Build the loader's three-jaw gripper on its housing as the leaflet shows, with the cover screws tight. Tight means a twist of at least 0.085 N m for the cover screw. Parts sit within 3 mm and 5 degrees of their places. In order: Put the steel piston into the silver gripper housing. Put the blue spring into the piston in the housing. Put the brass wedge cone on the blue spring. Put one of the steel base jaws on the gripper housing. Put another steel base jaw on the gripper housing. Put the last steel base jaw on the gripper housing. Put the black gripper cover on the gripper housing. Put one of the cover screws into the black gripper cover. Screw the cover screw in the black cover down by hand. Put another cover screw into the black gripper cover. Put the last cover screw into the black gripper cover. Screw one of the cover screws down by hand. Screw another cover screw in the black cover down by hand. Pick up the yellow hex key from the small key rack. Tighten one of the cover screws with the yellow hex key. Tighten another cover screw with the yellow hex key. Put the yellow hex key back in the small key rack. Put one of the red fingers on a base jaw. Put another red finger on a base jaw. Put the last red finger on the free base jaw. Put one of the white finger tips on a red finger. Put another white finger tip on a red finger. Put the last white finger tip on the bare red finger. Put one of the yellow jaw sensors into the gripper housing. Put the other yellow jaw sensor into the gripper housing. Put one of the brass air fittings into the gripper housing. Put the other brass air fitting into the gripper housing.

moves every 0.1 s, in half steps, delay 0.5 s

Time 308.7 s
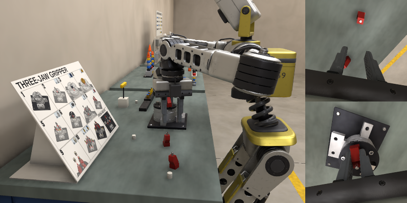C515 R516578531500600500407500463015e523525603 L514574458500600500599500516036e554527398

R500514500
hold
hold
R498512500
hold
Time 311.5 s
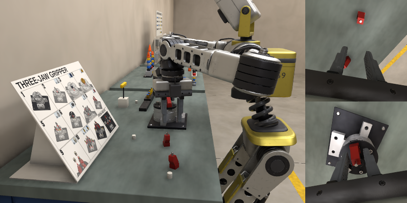C515 R515576531500600500407500463030e523524602 L514574458500600500599500516036e554527398

R470500580500562500500
R467500581500562500500
R469502582502560500500
R471502582502560500500
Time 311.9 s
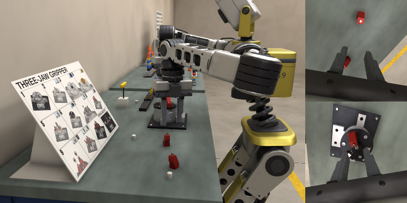C515 R513564537500600500403500476030e526518606 L514574458500600500599500516036e554527398

R470504580500560500500
R470506580500558500500e535500540
R468512577500558500500
R465516574500556500500
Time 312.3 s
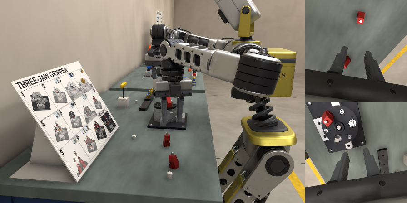C515 R506564554500600499403500522030e532518619 L514574458500600500599500516036e554527398

R463522574502554500500
R463524572502552500500
R463524572500552500500
R465524574500554500500
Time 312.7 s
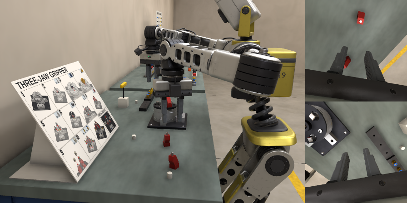C515 R499566573500600499426500567030e542519631 L514574458500600500599500516036e554527398

R467522575502554500500
R467524573500554500500
R468528569500554500500
R472544558502544500500
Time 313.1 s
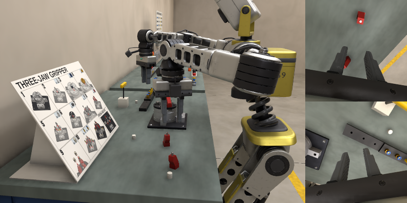C515 R492570587500600500453500588030e545522634 L514574458500600500599500516036e554527398

R478560540502530500500
R483558523500518502500
R490546510500510502500
R495526503
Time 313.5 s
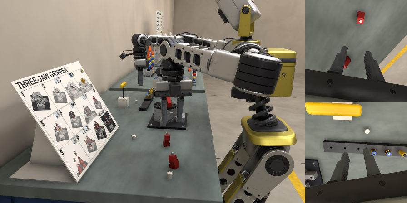C515 R483576605500600499498501600030e548525637 L514574458500600500599500516036e554527398

R498508500502502500500
hold
hold
hold
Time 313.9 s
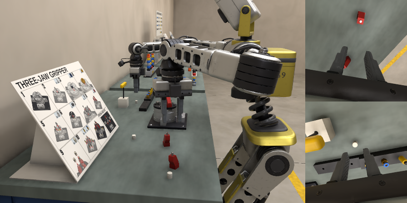C515 R480588611500600500515500599030e547530637 L514574458500600500599500516036e554527398

hold
L498508508
L496516520
L494526531
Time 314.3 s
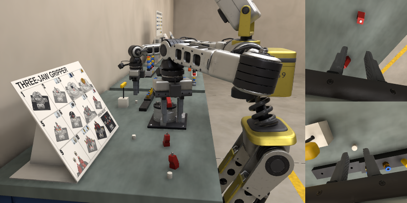C515 R480589611500600500516500599030e547530637 L514574458500600500599500516036e554527398

L492532539500500500503
L494536542
L494536540500500500495
L492540537e458490524
L493544533500498502492e463492523
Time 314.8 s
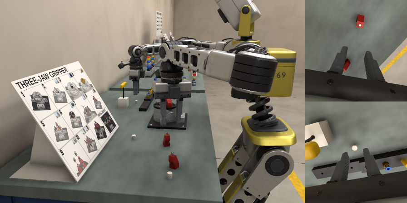C515 R480589611500600500515500599030e547530637 L513576461500600500599500516036e552526399

Re502494500 L496546522
L498548510
R500498500 L498542502
L500530500
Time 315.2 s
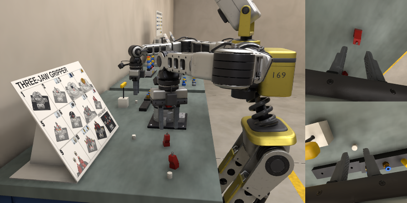C515 R480589611500600500515500599030e547530637 L512584469501600500599500516034e542525403

L500516500
L500504500502500500503
L500500500
L500500500500500500495
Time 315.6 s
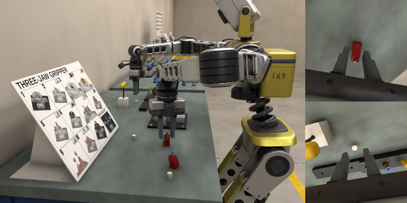C515 R480589611500600500515500599030e547530637 L511596473500600499599500517029e535526407

hold
L500500500
hold
hold
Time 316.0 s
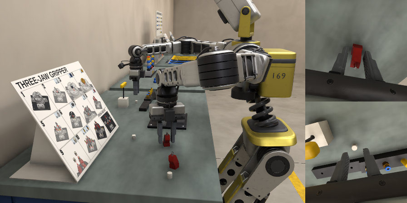C515 R480589611500600500515500599030e547530637 L511598473500600500599500517032e536526407

L500500500500500500473
hold
hold
hold
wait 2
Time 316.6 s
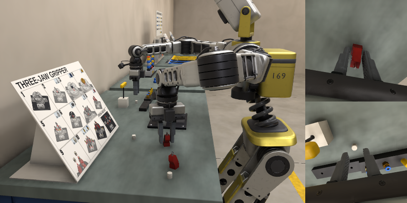C515 R480589611500600500516500599030e547530637 L511598473500600500599500517015e535526407

L500482500
L501464504500498500500
L498448520500488500500
L493438535500474500500
L490436549500466498500
L489438555500462498500e458456545
L488442559500462500500e459454551
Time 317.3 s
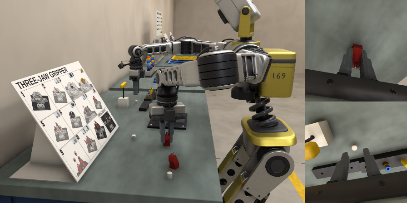C515 R480589611500600500515500599030e547530637 L511595473500600500598500517015e536525407

L487448563500462500500e463458554
L486456569500458500500e461462562
L485462575500454500500e460464567
L486472579502454500500e463468572
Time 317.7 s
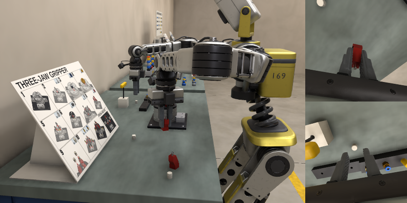C515 R480589611500600500516500599030e547530637 L510582482500600500593500537015e529518414

L488482579502454500500
L488486579500454502500
L490486580500454502500
L494490580502456500500
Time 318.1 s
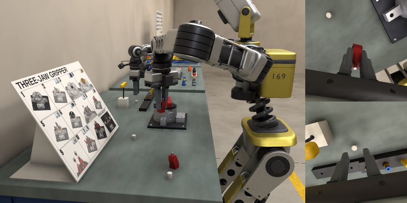C515 R480589611500600500515500599030e547530637 L507572494500600499580500560015e522511424

L500496580502460500500
L507504579500466500500
L511510578500472500500
L512512564500478500500
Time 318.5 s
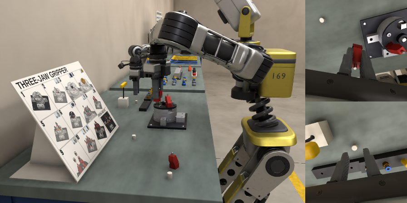C515 R480589611500600500515500599030e547530637 L504567513500600499551501586015e513504445

L509508545502484500500e499494545
L503504523502492500500
hold
hold
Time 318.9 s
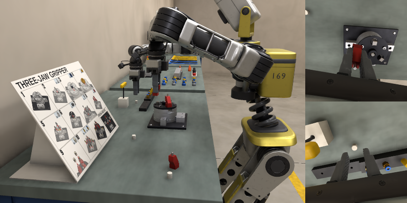C515 R480589611500600500515500599030e547530637 L504567528500600500528500596015e511502457

hold
hold
hold
L500504498
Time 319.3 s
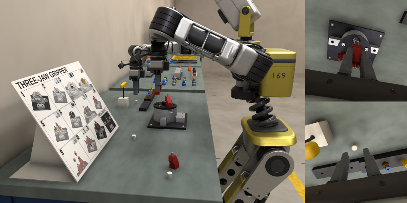C515 R480589611500600500515500599030e547530637 L506568539500600500515500599015e510501468

L500510498
L500516500
L500518500
L502520498
L502520498
